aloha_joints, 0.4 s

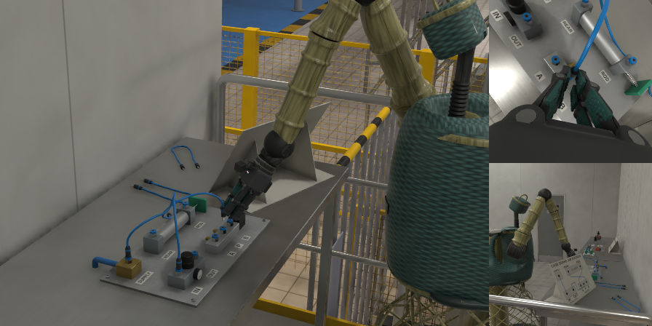R joints 156 -11 13 136 -18 18 19, 620 -55 106, 55 18 -82, 31 -95 0, 12. Torso joints 639. Base. Camera 526 1764 1036, 3 -92 -40, -100 -5 3
[2.730, -0.199, 0.223, 2.376, -0.309, 0.310, 0.324, 0.11, 0.639, 0.000, 0.000, 0.000]

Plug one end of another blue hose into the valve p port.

[2.682, -0.227, 0.210, 2.375, -0.292, 0.364, 0.321, 0.00, 0.639, 0.000, 0.000, 0.000]
